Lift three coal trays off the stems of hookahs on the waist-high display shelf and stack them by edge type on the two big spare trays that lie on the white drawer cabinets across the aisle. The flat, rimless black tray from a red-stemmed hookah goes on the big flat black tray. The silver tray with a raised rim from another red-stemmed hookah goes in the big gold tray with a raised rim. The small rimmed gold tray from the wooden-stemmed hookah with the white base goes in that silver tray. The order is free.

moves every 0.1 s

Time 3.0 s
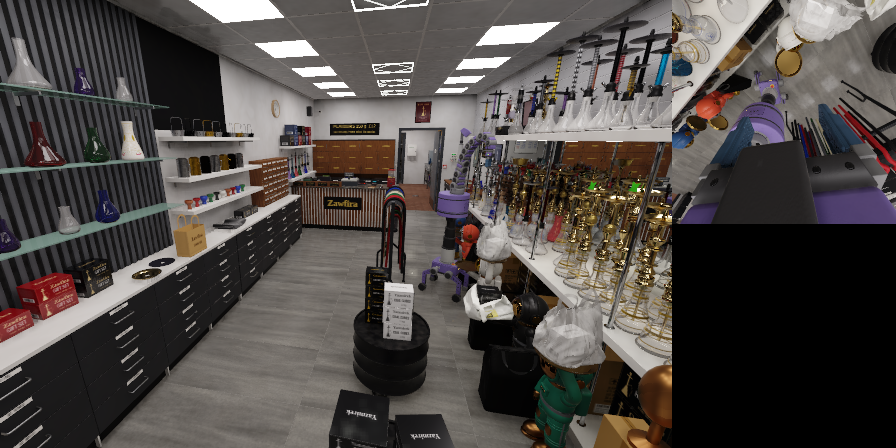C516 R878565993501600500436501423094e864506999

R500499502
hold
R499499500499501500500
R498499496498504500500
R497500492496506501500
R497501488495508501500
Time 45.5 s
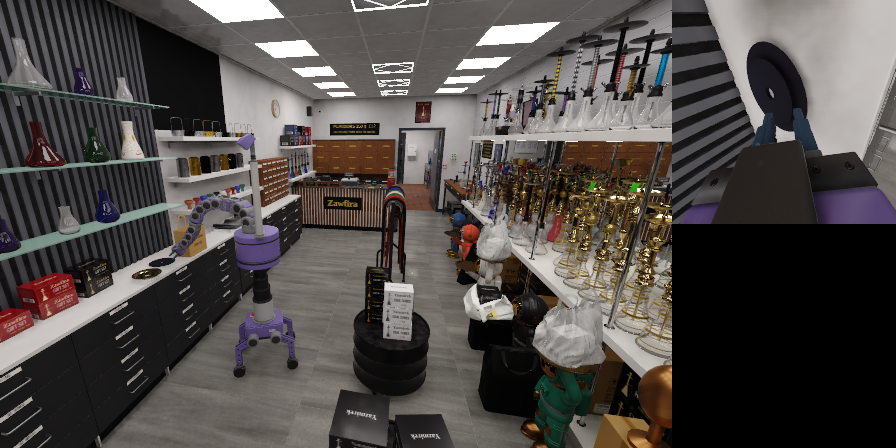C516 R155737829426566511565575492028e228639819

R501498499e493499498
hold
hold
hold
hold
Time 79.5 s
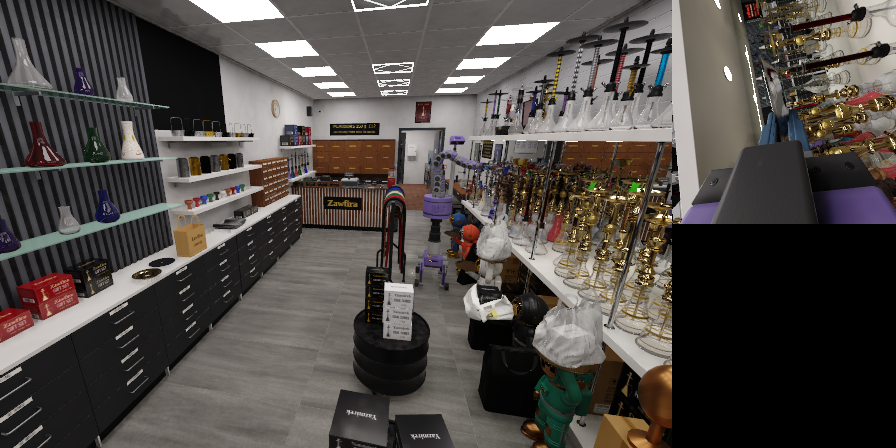C516 R921577999566510426492600506016e834542999

B434506463
B438506466
B441505468
B448504470
B454504474
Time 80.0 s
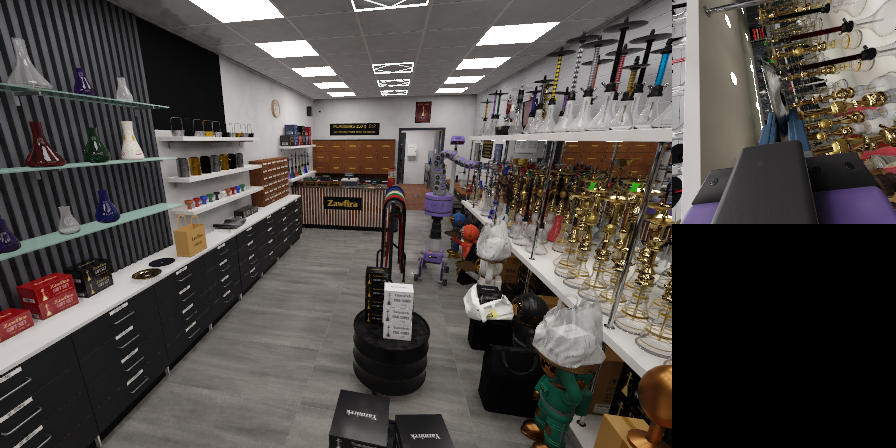C516 R918577999555510417493600507016e842542999

B459504477
B468503482
B475502486
B484501491
B493500496
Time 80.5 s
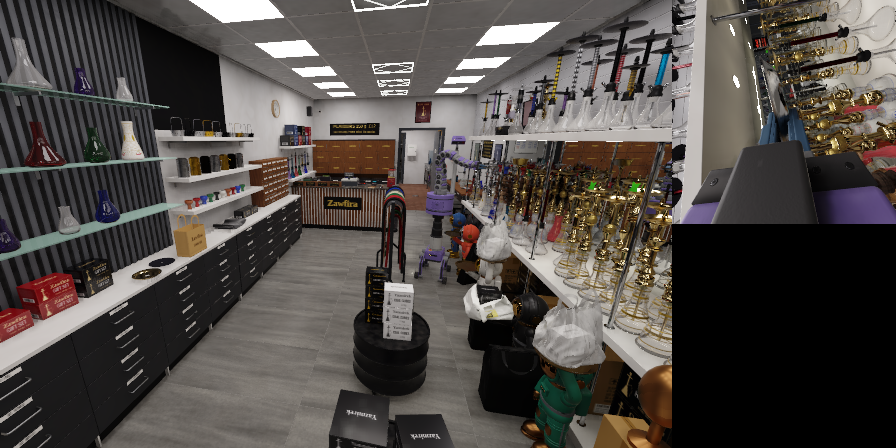C516 R918577999550510414493600507016e848542999

B498496499
B498488498
B496477495
B494467493
B492458491
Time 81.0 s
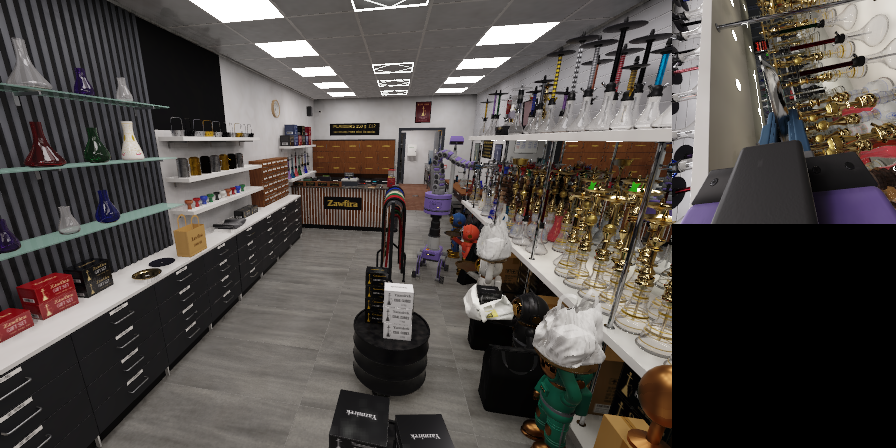C516 R908577999549510413493599507016e838542999

B489450489
B488445488
B487441487
B486437486
B486436486
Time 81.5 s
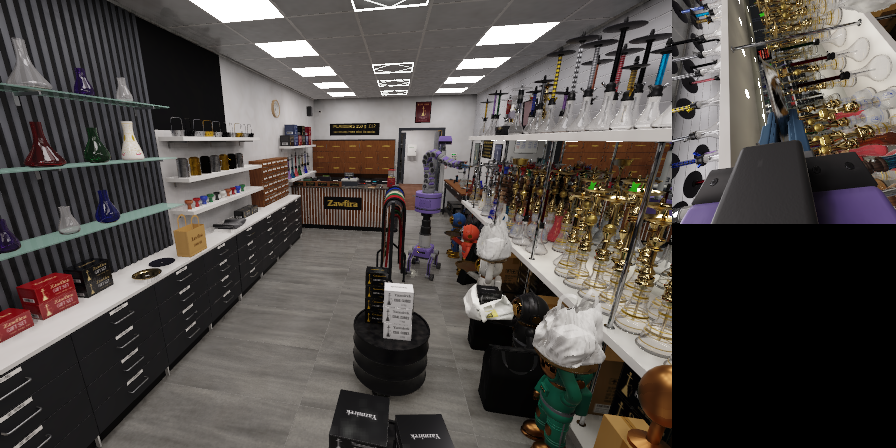C516 R878576999545510411494600508016e812542999

B485435486
B486437486
B487441486
B488445487
B489451489
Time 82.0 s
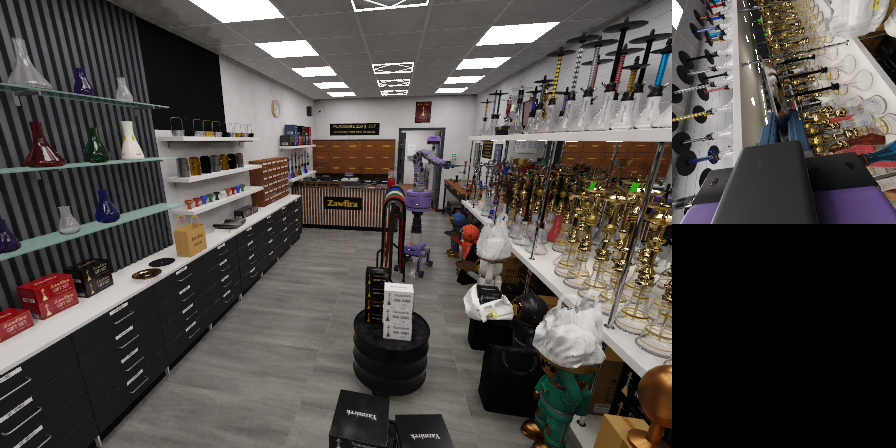C516 R843577999540510409494600508016e787542999

B491459491
B493468493
B495477495
B498488498
B500495499
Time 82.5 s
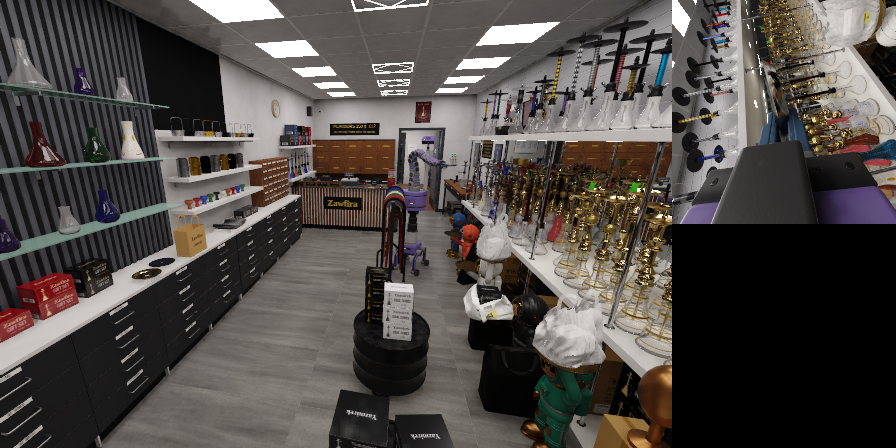C516 R830576999538509408494600508016e776542999

B503495499
B507489498
B510481497
B514473496
B517467495
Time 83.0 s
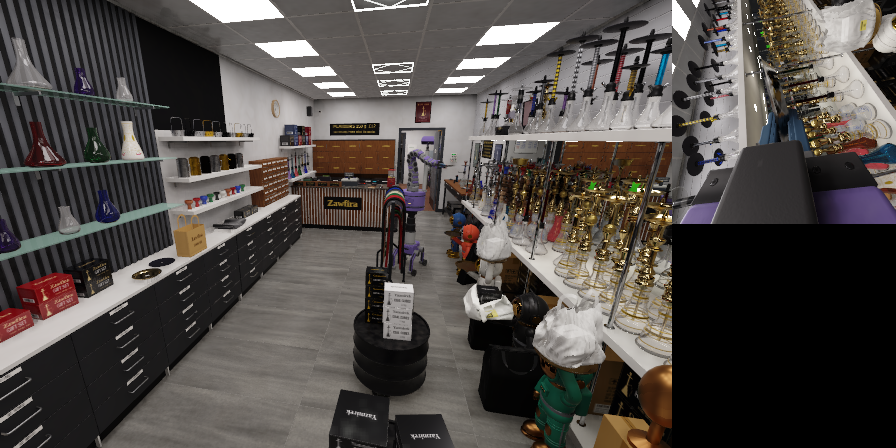C516 R821577999537510408494599508016e765542999

B520461493
B523457492
B526454492
B528450491
B529446490
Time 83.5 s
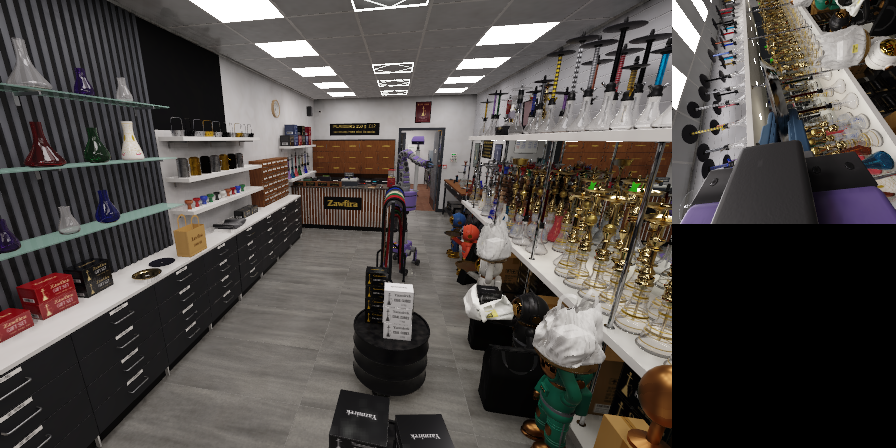C516 R786577999534510406495599508016e736542999

B531442490
B532440490
R499498502 B533438489
B533437489
B533438489
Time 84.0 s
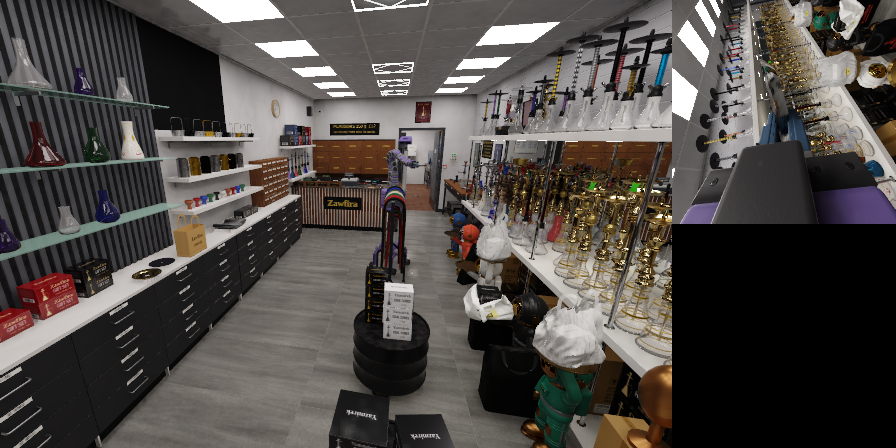C516 R742577999530510405495600509016e697542999

B533439489
B532440490
B530443490
B529446491
B527451492
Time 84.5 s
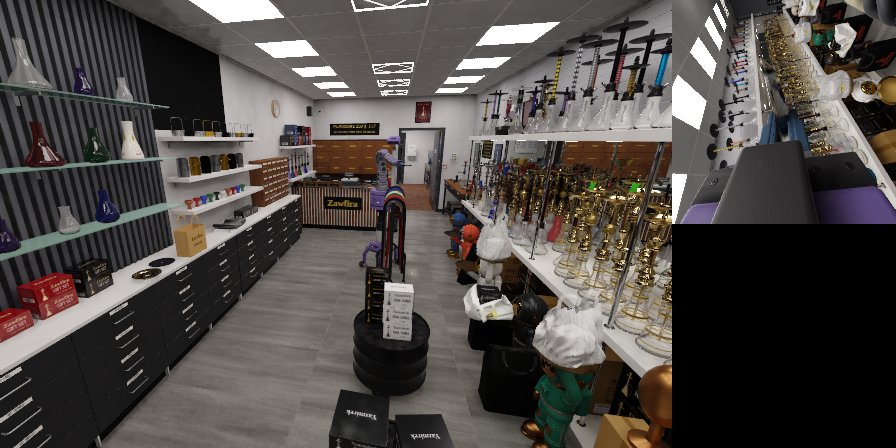C516 R701577999527510404495600509016e661542999

B524455492
B521460492
B519465494
B516471495
B512478496
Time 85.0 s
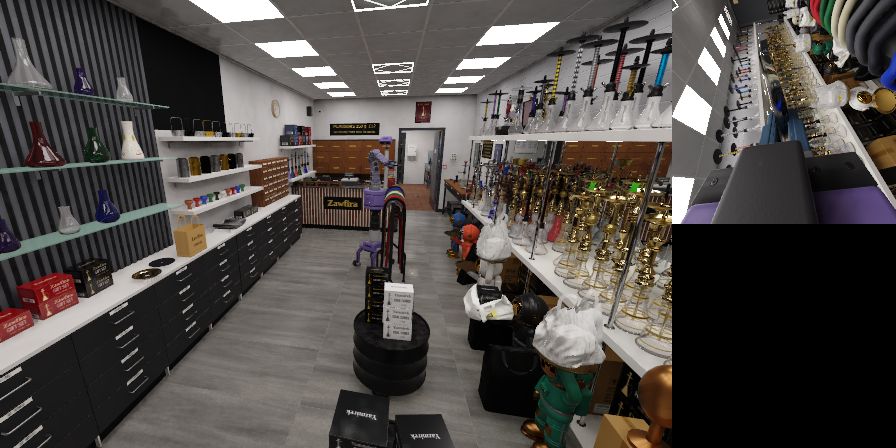C516 R675576999524509403496600509016e637542999

B509484497
B505490498
hold
B503500500
B508501500
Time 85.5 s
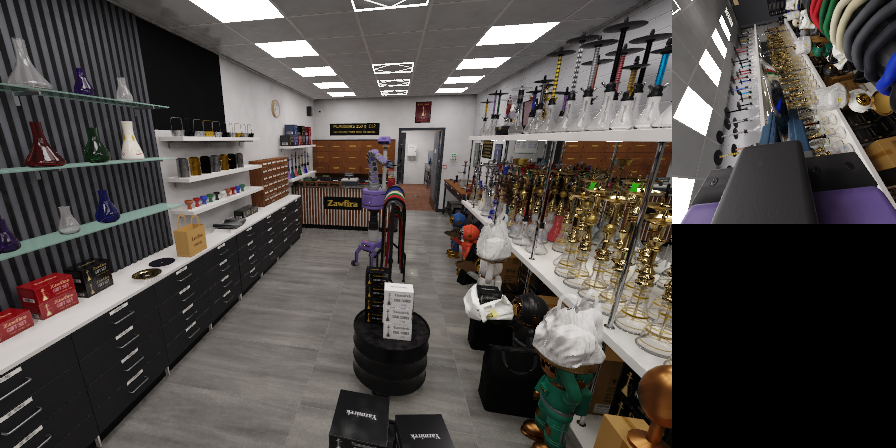C516 R671576999524510403495600509016e631542999

B513500499
B518500499
B523500498
B528500498
B532500498
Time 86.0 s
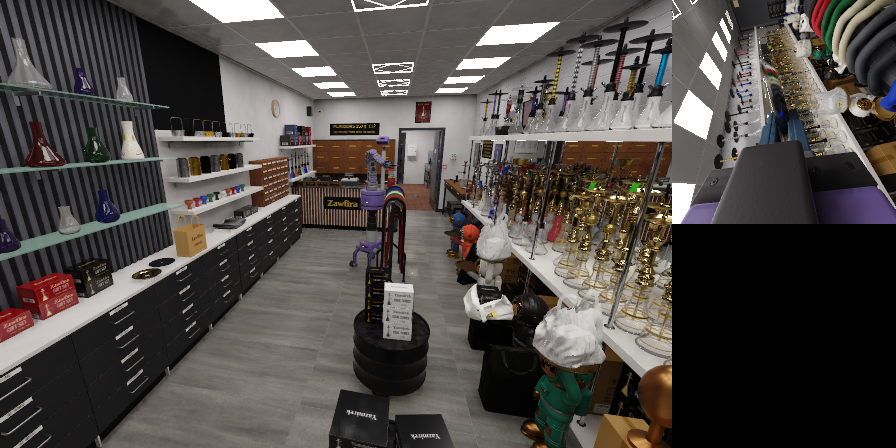C516 R662577999523510403496600509016e623542999

B537500497
B541500497
B545501497
B549501496
B553500495
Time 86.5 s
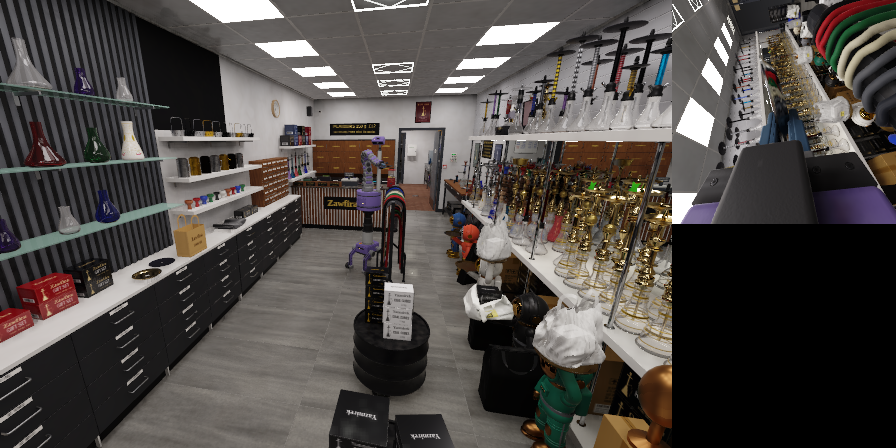C516 R645577999522510403496600509016e606542999

B556500495
B559500496
B562500496
B564500495
B567500495
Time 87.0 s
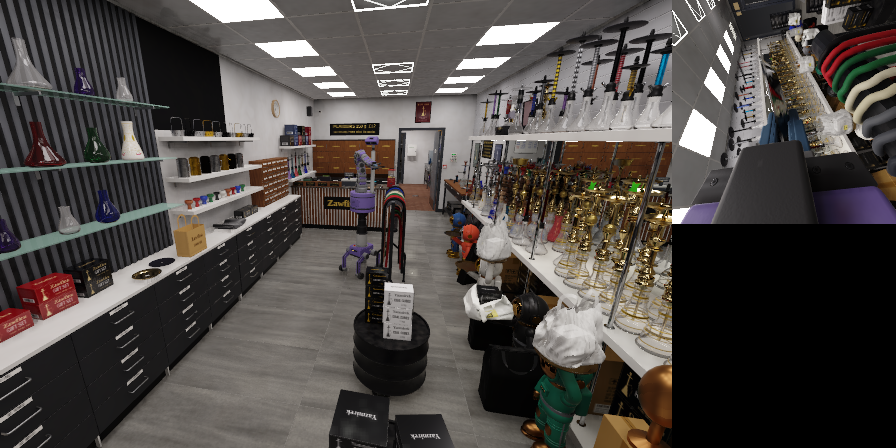C516 R616577999520510402496600509016e582542999

B568500495
B571500494
B571501494
B573501494
B574500494
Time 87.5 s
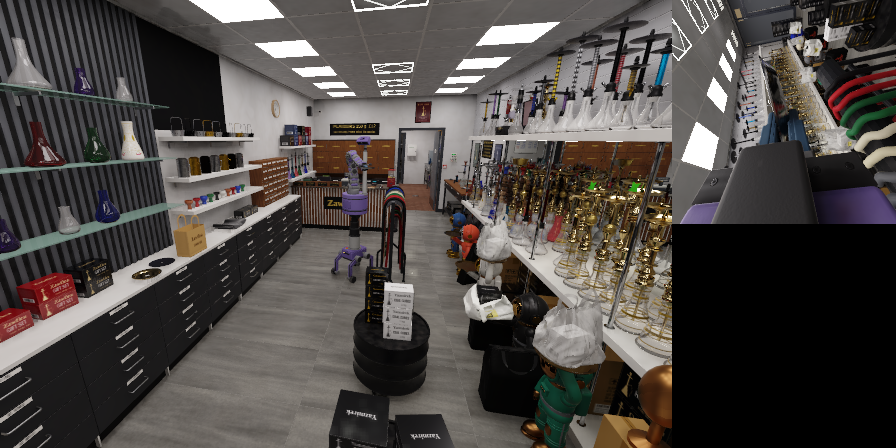C516 R587577999518510402496599509016e553542999

B574500495
B573500495
B573500494
B573500494
B571500495
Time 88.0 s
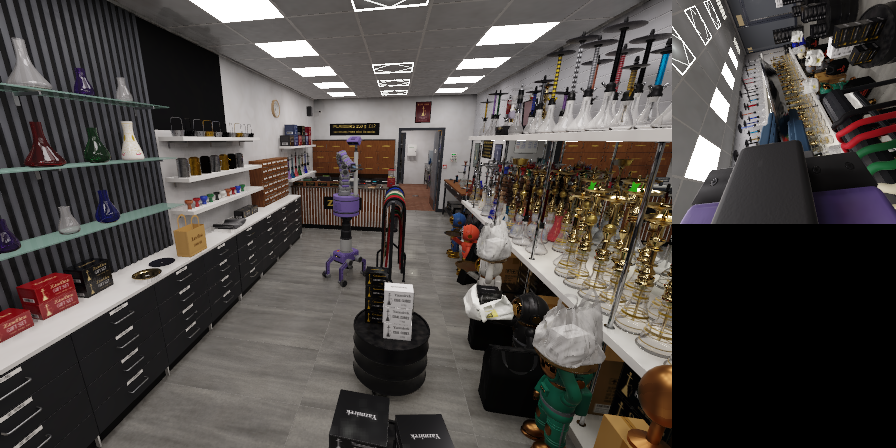C516 R554577999516510402496599509016e522542999

B570500495
B568500494
B567500495
B564501495
B562501495
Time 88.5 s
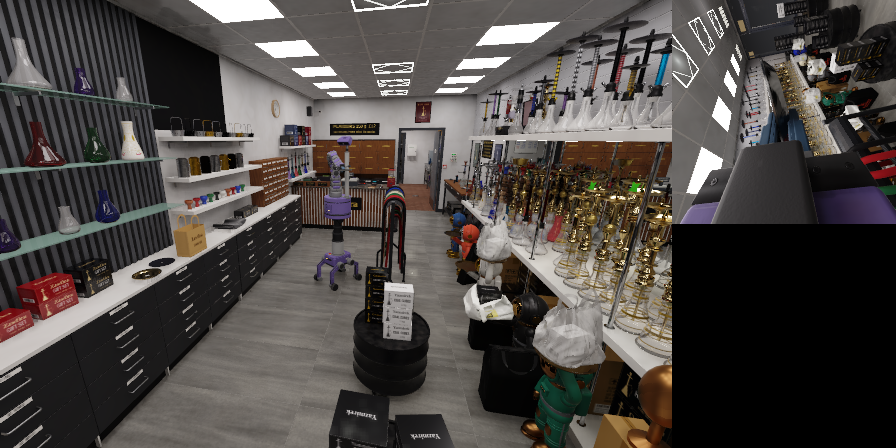C516 R520577999514510401497600509016e493542999

B558500495
B555500496
B553500496
B548500496
B545500497
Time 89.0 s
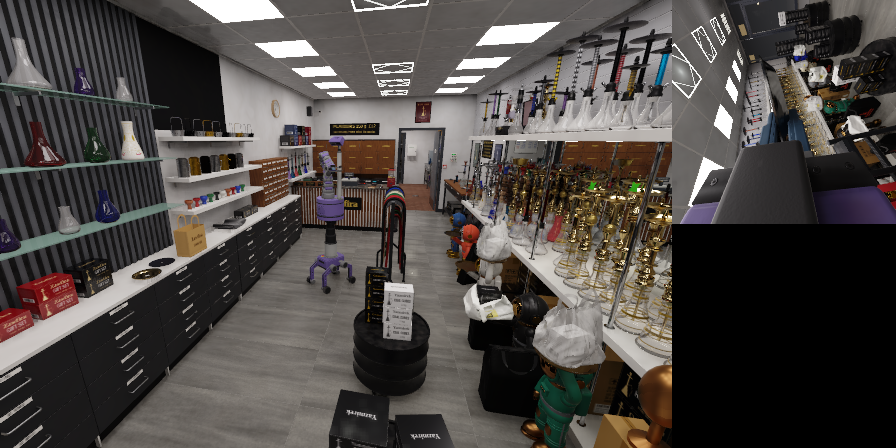C516 R497577999512510401497599509016e470542999

B540500497
B535500497
B531500498
B527500498
B522501498
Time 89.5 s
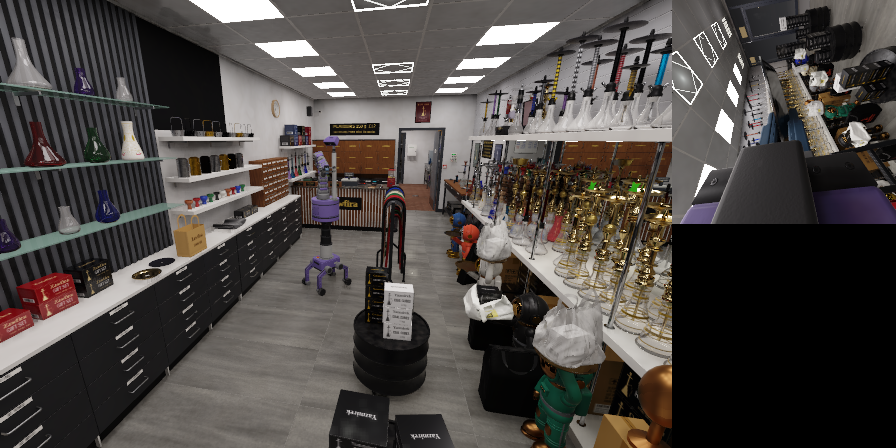C516 R480577990511510401497599509016e455542999

B518501499
B513500499
B507500499
hold
hold
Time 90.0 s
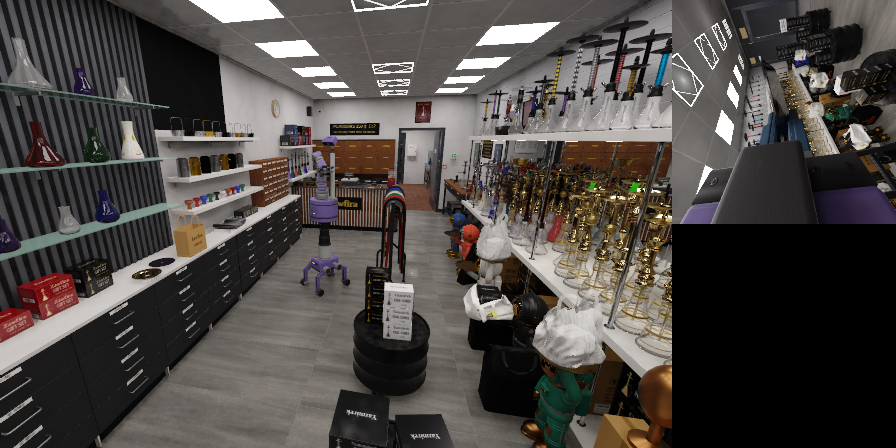C516 R476577987511510401497600509016e450542999

hold
hold
hold
B501502499
B502505497
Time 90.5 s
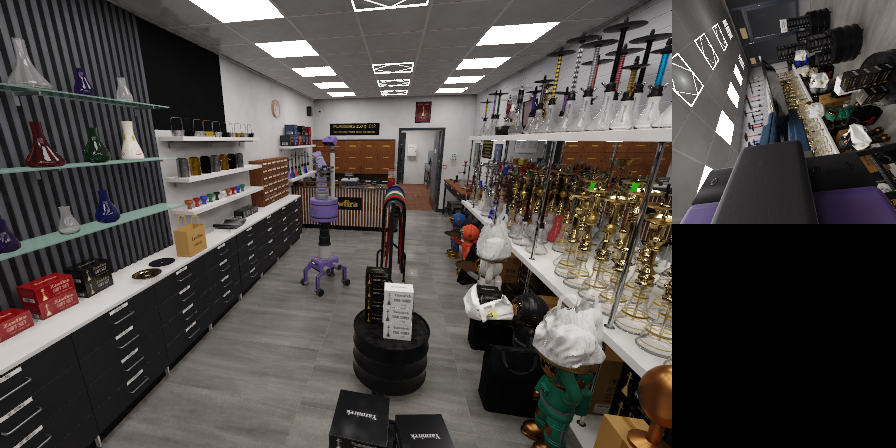C516 R476577987511510401497600509016e450542999

B503508495
B504512493
B505515492
B506518490
B508521488
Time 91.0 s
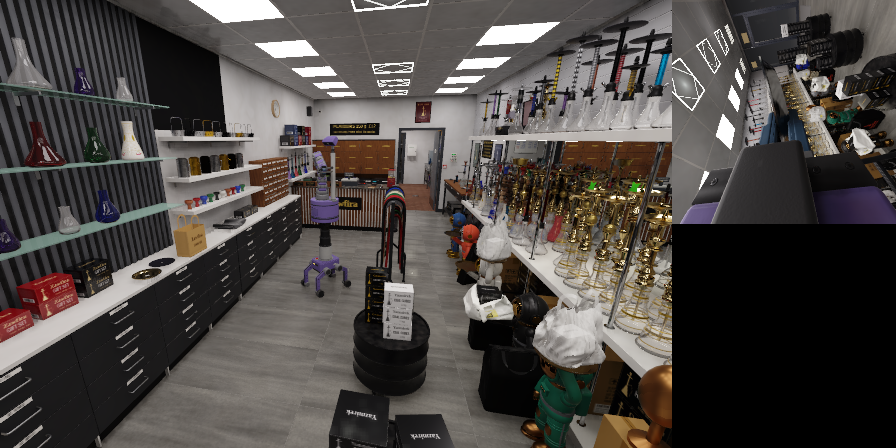C516 R474576978508510401497600509016e452542999

B509524486
B510527484
B511529483
B512532481
B513535479
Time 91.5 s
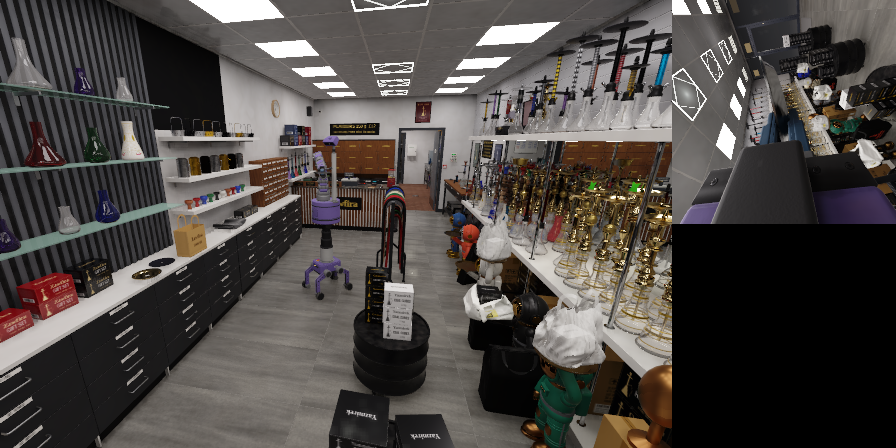C516 R468576962501510400498600510016e454542999

B514539477
B515541476
B517544474
B518546473
B518548472
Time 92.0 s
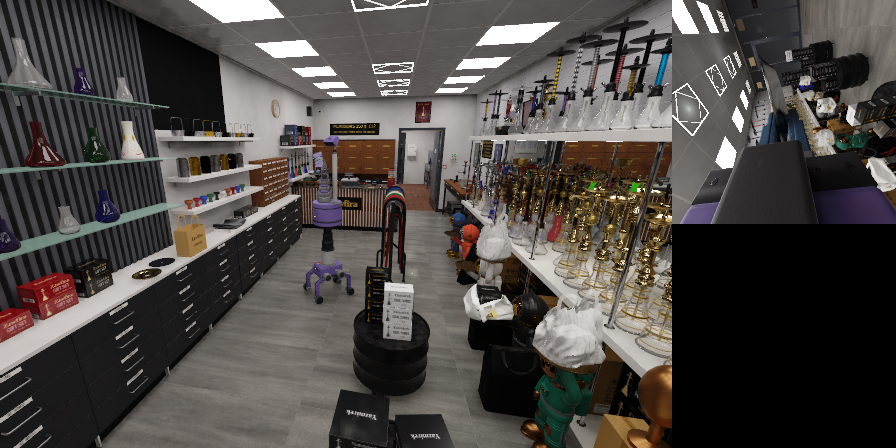C516 R458577937491510401499600510016e455542999

B519550471
B520553469
B521555467
B522556467
B523559466
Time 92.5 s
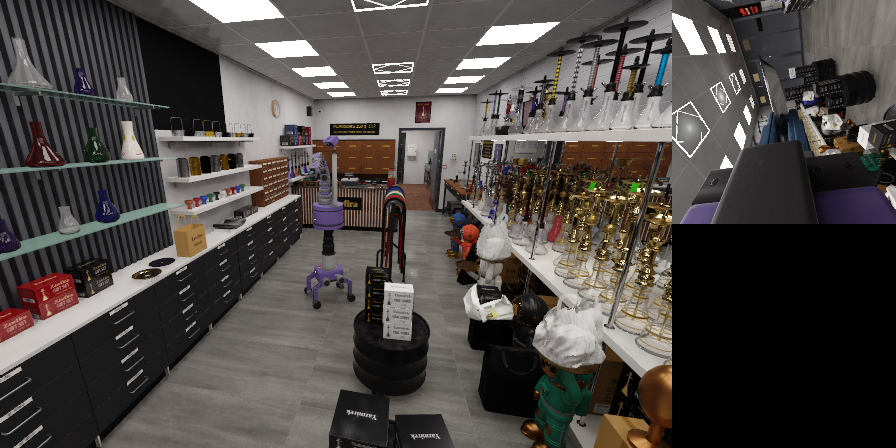C516 R442576909479510403500600510016e454542999

B523561464
B523561464
B524562463
B525564462
B526566461
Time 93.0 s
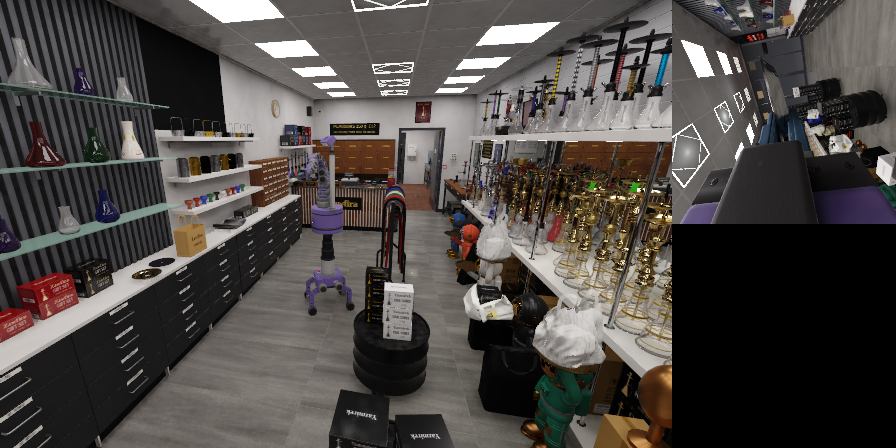C516 R422577881467510406501600510016e448542995

B527567460
B527568460
B527569460
B527570459
B527570458
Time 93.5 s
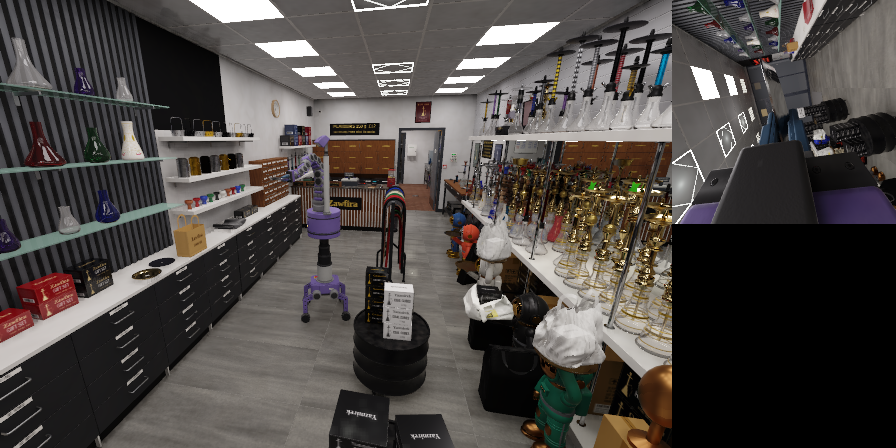C516 R390577849451510413503600510016e437542960

B528571458
B528571459
B527570459
B527569459
B528570459
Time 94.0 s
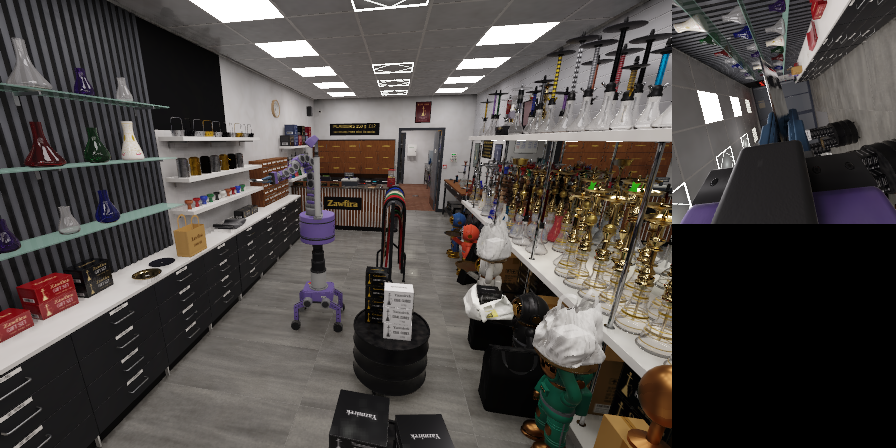C516 R356577823438510422504599509016e419542926

B527569459
B527569459
B527568460
B527569460
B526567460
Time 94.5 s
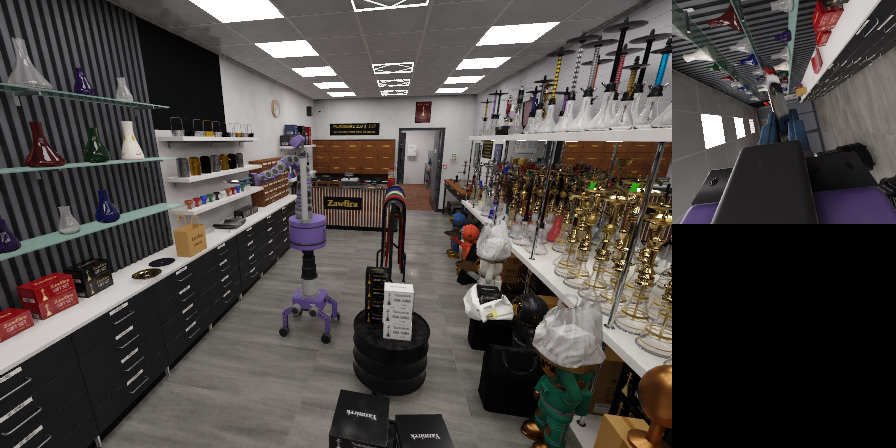C516 R318577805427510433506599508016e397542896

B526565461
B525564462
B524563463
B524562464
B524560465
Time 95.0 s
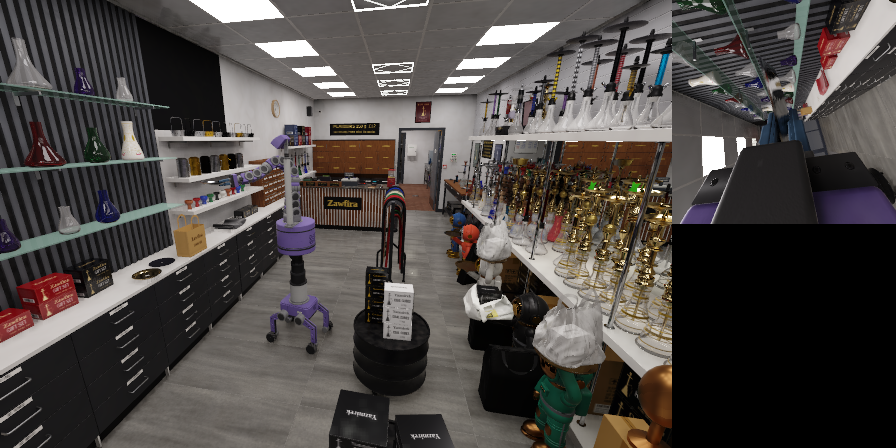C516 R286577794419510443507600507016e373542873

B523558466
B521556467
B521555467
B520553469
B519551470
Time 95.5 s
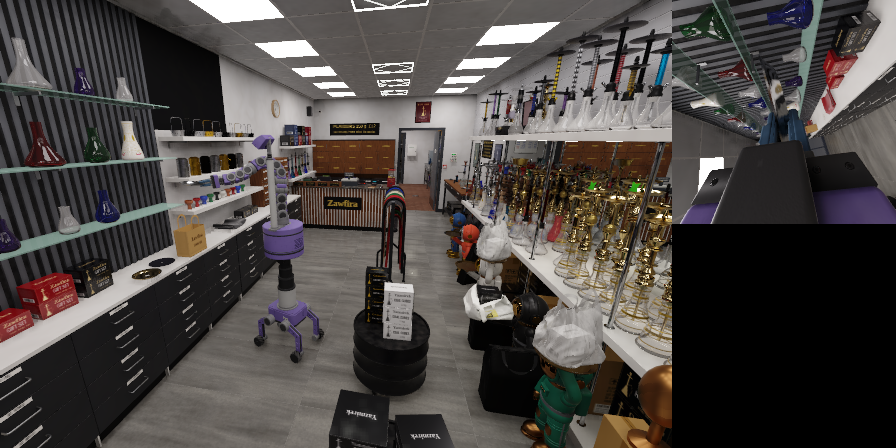C516 R249577788412510454508599506016e349542854

B518547472
B517545473
B516543475
B515540477
B514538478
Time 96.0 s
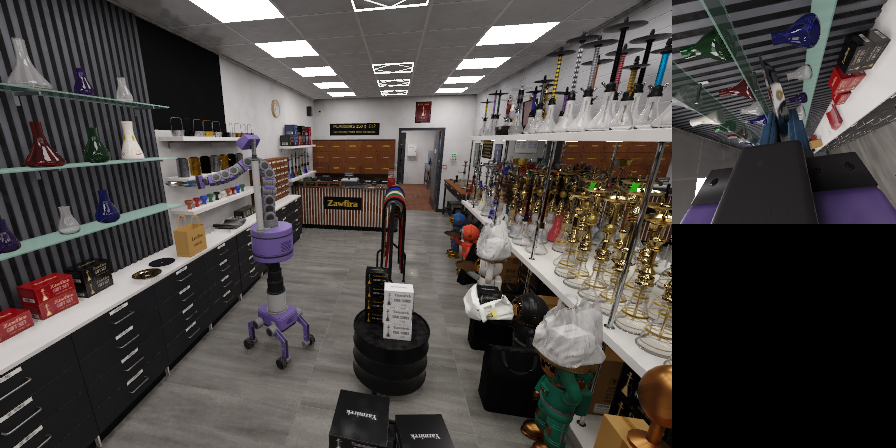C516 R223577786407510463508599506016e328542842

B513535479
B512532481
B511529483
B510527484
B509523486
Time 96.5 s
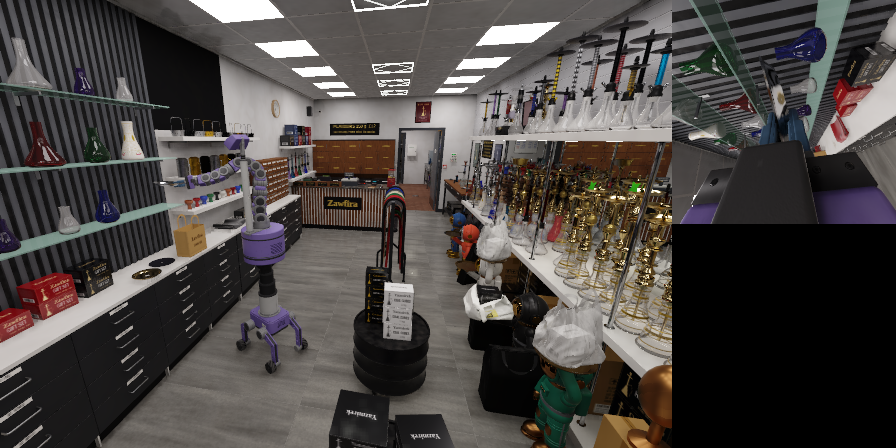C516 R205577786405510470509599505016e313542835

B507520489
B506517490
B505514492
B504511493
B503508495
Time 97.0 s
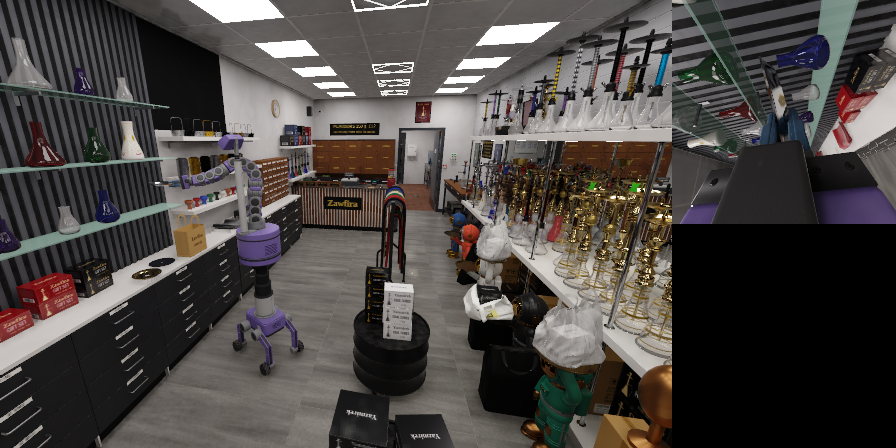C516 R197577787404510473509599505016e306542832

hold
hold
hold
hold
hold
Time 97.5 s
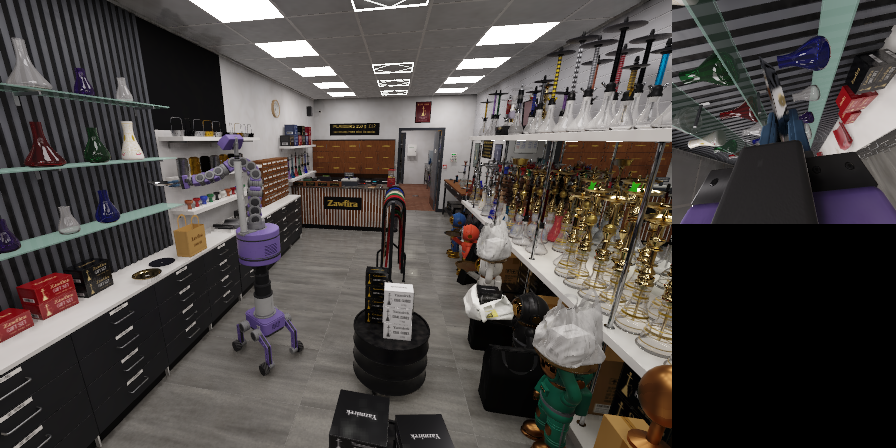C516 R196576787404510473509600505016e305542832

hold
hold
hold
hold
R496510498500500499500
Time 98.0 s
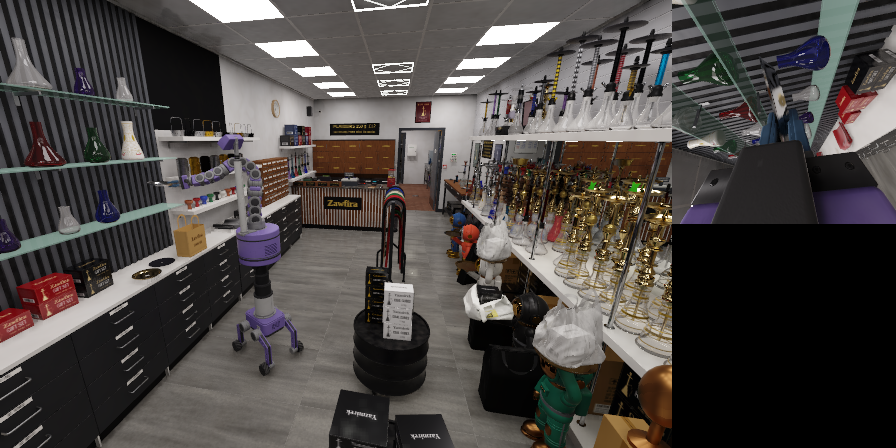C516 R196577787404510473509599505016e304542831

R490523496501500497500
R484535495501500496500
R482542495501500495500
R481547495501500495500
R483548495501500495500
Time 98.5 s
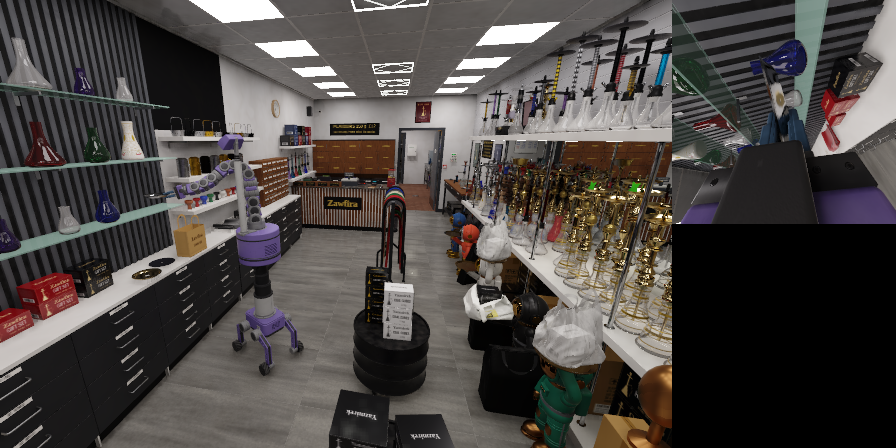C516 R185600784406519473518598507016e288550829

R486552495501501494500
R489551495502501495500
R492551497502500495500e470525492
R494550499501500495500
R494552499501500495500
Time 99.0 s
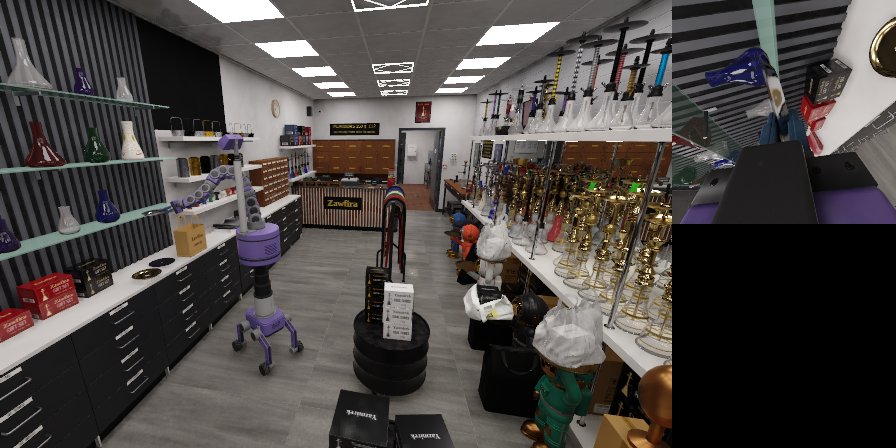C516 R179627782408529474527596510016e271564826

R493552497501500495500
R493553497501500496500
R493550498501500497500
R492551499501500497500
R490549499501500498500
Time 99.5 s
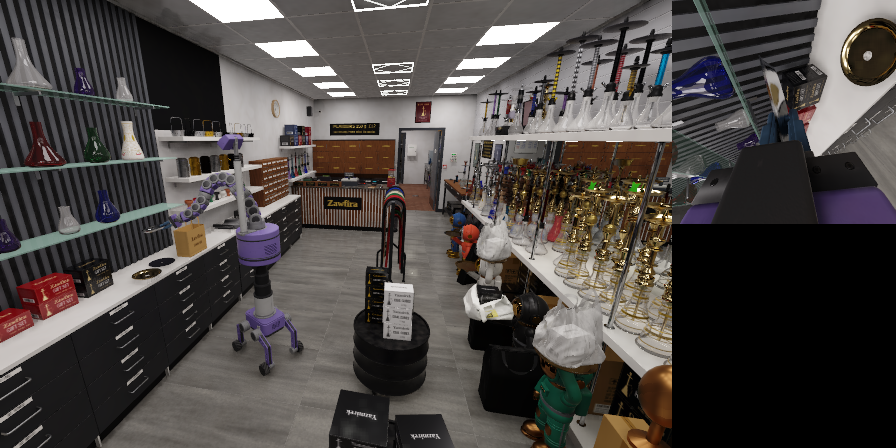C516 R173659780411537475535593512016e255584824

R490549499501500498500e475539489
R490551498501500498500
R491552496501500498500
R492551497500500498500
R491551496500500498500
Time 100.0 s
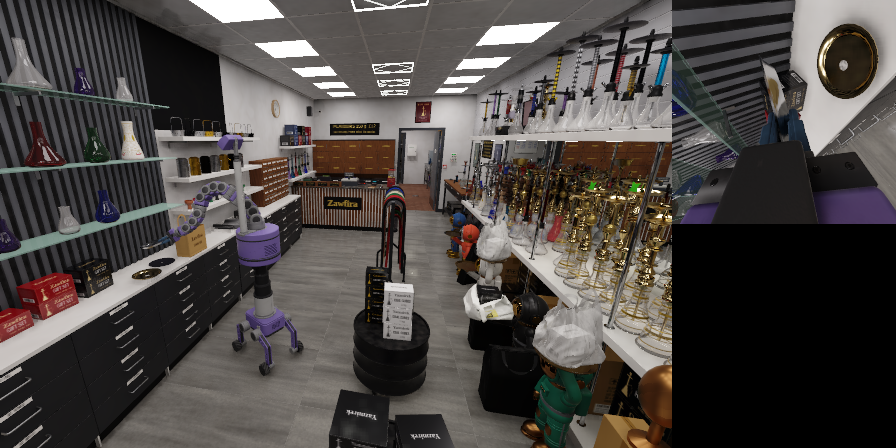C516 R167689778412541475539591513016e243606819

R490550496
R490549497501501499500
R492548497
R493538498
R497528498
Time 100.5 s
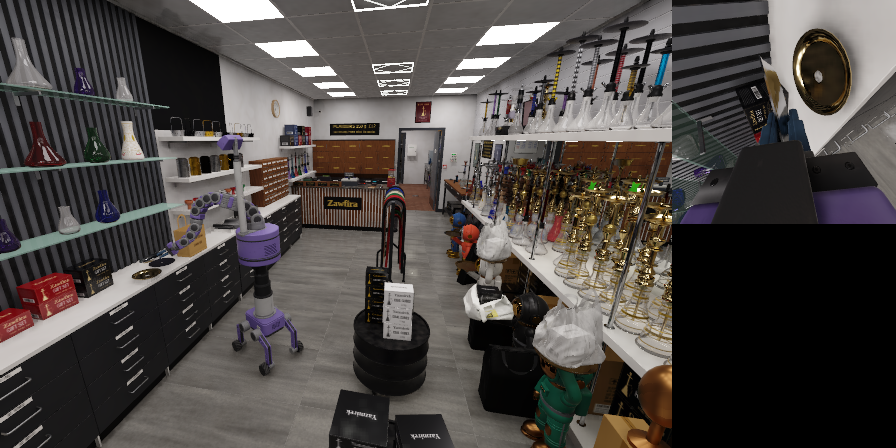C516 R161715777413543476541590514016e237629808

R499513500
hold
R502497500
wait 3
R501497500
hold
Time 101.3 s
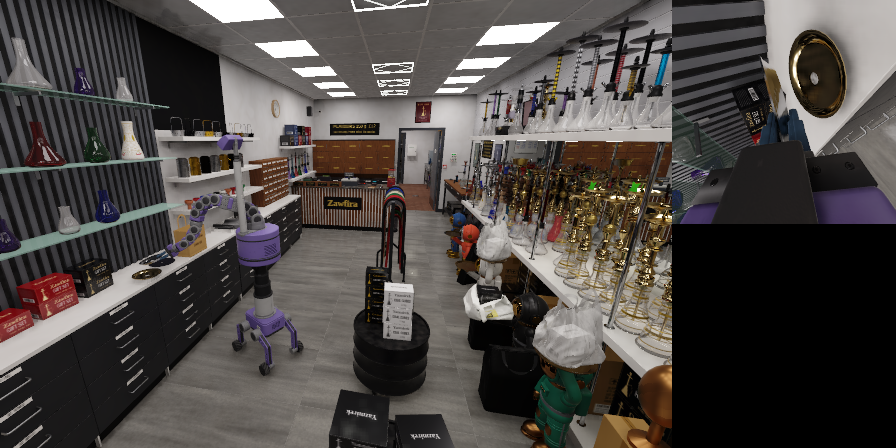C516 R160717777413543476541590514016e236633806

hold
R501498500
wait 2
R494507499
R485516497
R479523497
